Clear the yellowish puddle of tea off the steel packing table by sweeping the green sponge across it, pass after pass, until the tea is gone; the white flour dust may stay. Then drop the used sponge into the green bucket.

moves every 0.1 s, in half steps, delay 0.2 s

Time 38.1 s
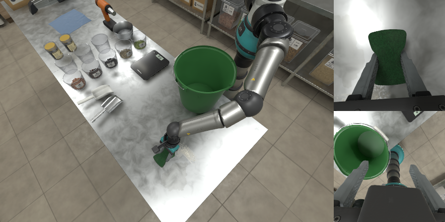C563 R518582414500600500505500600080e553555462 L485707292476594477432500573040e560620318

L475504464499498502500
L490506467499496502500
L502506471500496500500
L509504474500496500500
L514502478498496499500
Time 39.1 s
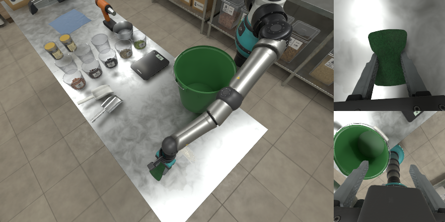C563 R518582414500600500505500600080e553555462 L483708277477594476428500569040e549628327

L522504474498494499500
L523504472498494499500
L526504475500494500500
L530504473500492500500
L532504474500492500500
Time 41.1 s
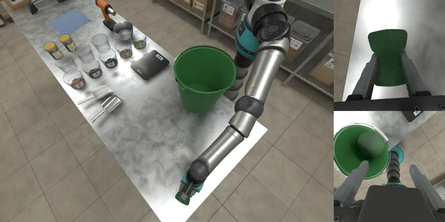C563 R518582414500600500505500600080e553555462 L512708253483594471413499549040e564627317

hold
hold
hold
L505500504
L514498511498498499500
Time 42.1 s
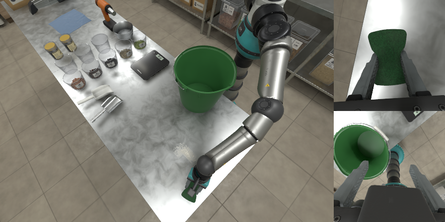C563 R518582414500600500505500600080e553555462 L519708257485594470412501547040e575621312

L514506538502502501500
L503506532501504498500
L494506525501504498500
L483504520500504500500
L481502516502506501500
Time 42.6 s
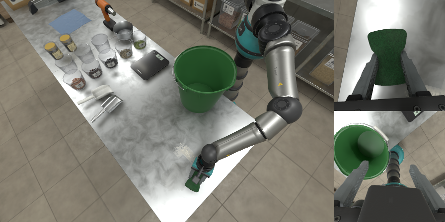C563 R518582414500600500505500600080e553555462 L523708267484594470413500549040e584616310

L478504516503506500500
L476504515501506498500
L472504517500506500500
L471504518500506500500
L470502523502508501500
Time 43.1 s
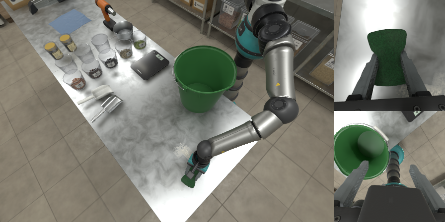C563 R518582414500600500505500600080e553555462 L518708271483594471415501553040e582617310

L470502523502508501500
L469502522500508500500
L468502523500508500500
L468504523500508500500
L466504525502508501500
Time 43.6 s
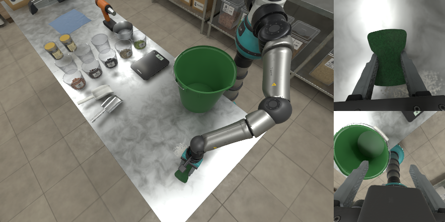C563 R518582414500600500505500600080e553555462 L510708276481594472419500558040e579618311

L467504528502508501500
L468504529500508500500
L470502530501510498500
L471502528503510500500
L471502526502508501500
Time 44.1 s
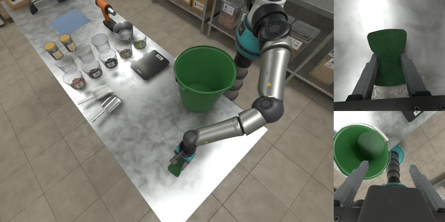C563 R518582414500600500505500600080e553555462 L503708283479594474423500564040e574620312

L472502524500508500500
L474502525500506500500
L475502526500506500500
L479502524500506500500
L482502521502506501500
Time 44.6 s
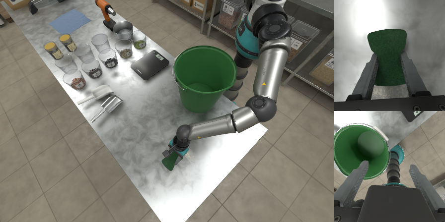C563 R518582414500600500505500600080e553555462 L496708290477594475428500569040e570621314

L483502520502506501500
L482500517500506500500
L485492514
L488480509501502498500
L490462503501502498500
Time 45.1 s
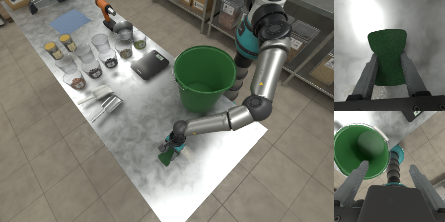C563 R518582414500600500505500600080e553555462 L492708294476594476431500573040e567622315

L488444499502502501500e504476495
L488432499
L490426497500502500500
L492428497
L495432494
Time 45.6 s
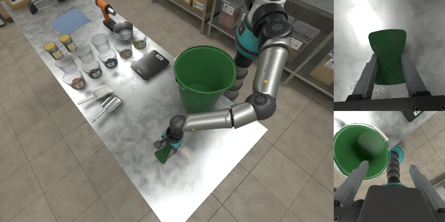C563 R518582414500600500505500600080e553555462 L489694295475594478432500574040e568618314

L498448496
L497464500
L497480500
L498494499
hold
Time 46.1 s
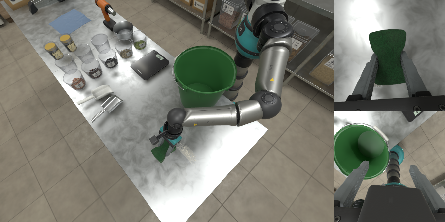C563 R518582414500600500505500600080e553555462 L488680294475594478433500574040e569614313

hold
L500484503
L504466505
L505456506
L506454509
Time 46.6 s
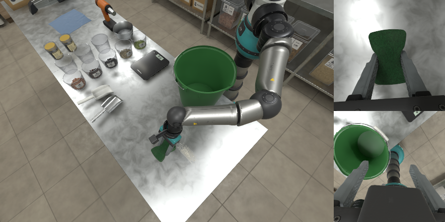C563 R518582414500600500505500600080e553555462 L487677294475594478433500574040e569614313

L505452514500502500500
L505448516
L507448518
L508448519
L513446522498502499500
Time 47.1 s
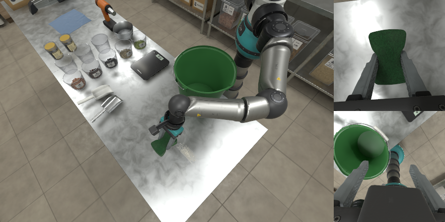C563 R518582414500600500505500600080e553555462 L489664298475594478434500575040e572611312

L516442529
L520440537500502500500
L522440544
L524444548501504498500
L527452550501504498500
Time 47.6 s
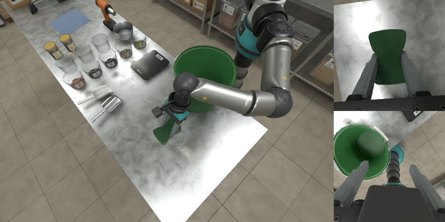C563 R518582414500600500505500600080e553555462 L493648306474594478435500576040e574609312

L529462554500504500500
L531470558501504498500
L533476562502504497500
L534478568502506497500
L535482574504506495500
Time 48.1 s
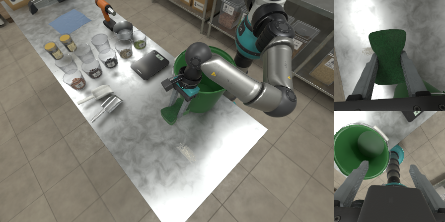C563 R518582414500600500505500600080e553555462 L501636321474594479438500578040e575607311

L535486576504506495500e489488504
L538494576504506495500
L542498574505506494500
L542500577506506492500
L542500577507508490500
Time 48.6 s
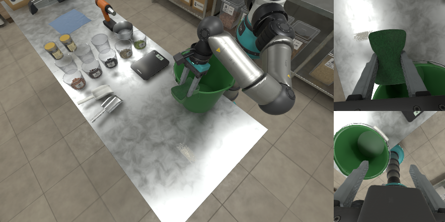C563 R518582414500600500505500600080e553555462 L512633341476595482442500582040e573605312

L544504575508508489500
L546510569510508487500e480488510
L540514560508506486500
L534518551508506486500
L529530544509506484500
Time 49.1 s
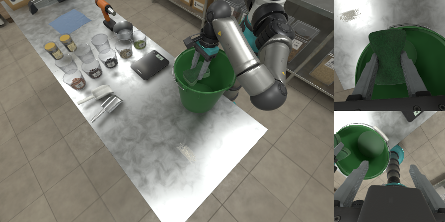C563 R518582414500600500505500600080e553555462 L524634361484598490448500585040e567602315

L525540536510506483500
L520552527510504483500
L513556520508502486500
L509552512507502490500
L506544505506502492500
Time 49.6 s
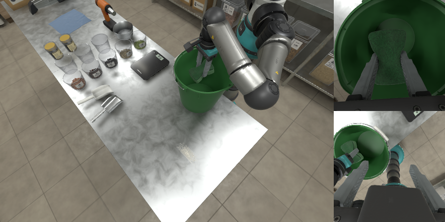C563 R518582414500600500505500600080e553555462 L531645372499600499452501588040e563604316

L503538502505500494500
L500534503502500497500
L500520503501500498500
hold
L500500500
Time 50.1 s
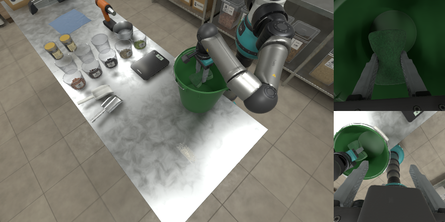C563 R518582414500600500505500600080e553555462 L532656373505600503453500588040e564608315

hold
L500500500500500500540
hold
hold
hold
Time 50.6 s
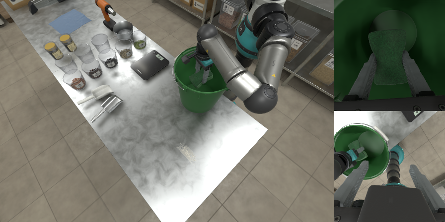C563 R518582414500600500505500600080e553555462 L532656373505600503453500588052e564608315

hold
hold
hold
hold
hold
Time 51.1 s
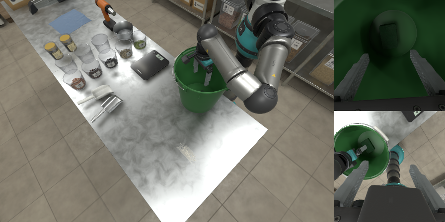C563 R518582414500600500505500600080e553555462 L532656373505600503453500588080e564608315

L497480498498500503500
L494458495497500508500
L490448493494498511500
L487446490493498512500e495474506
L480444483491496516500
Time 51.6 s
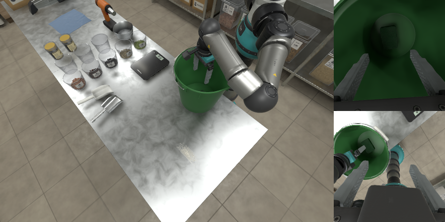C563 R518582414500600500505500600080e553555462 L531650372501600501452500588080e564607316

L477444470488494519500
L465448454486494522500
L457454438485492524500
L453464430485490524500
L454474428487490520500
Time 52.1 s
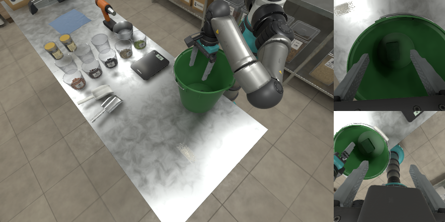C563 R518582414500600500505500600080e553555461 L524635364484598490448500586080e564602316

L454482428488490516500
L454488431489490514500
L455490436490490513500
L456492442493492510500
L461494446494492508500
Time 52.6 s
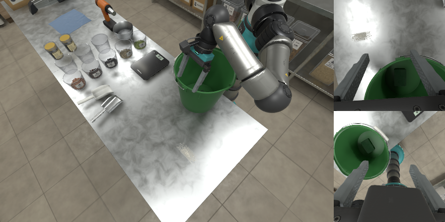C563 R518582414500600500505500600080e553555462 L511629344470593477440500580080e570603313

L464498448495492506500
L469498454496494505500
L475498464498494503500
L486500479
hold
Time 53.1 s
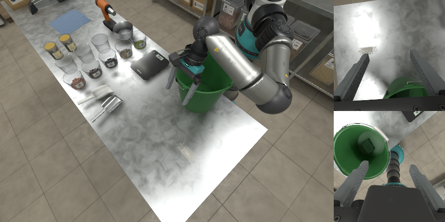C563 R518582414500600500505500600080e553555462 L501628330466590471435500576080e571605313

hold
hold
hold
hold
hold
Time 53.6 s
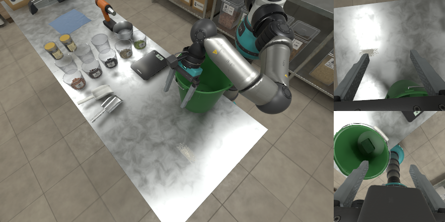C563 R518582414500600500505500600080e553555462 L500628329466589471434500575080e571605313

hold
hold
hold
hold
hold
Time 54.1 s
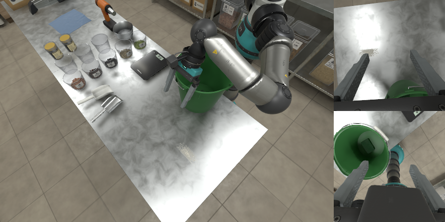C563 R518582414500600500505500600080e553555462 L500628329466589471434500575080e571605313

hold
hold
hold
hold
hold
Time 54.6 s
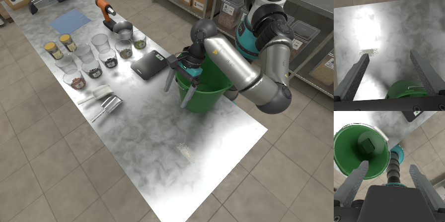C563 R518582414500600500505500600080e553555462 L500628329466589471434500575080e571605313

hold
hold
hold
hold
hold
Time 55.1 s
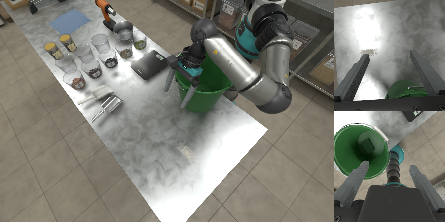C563 R518582414500600500505500600080e553555462 L500628329466589471434500575080e571605313

done
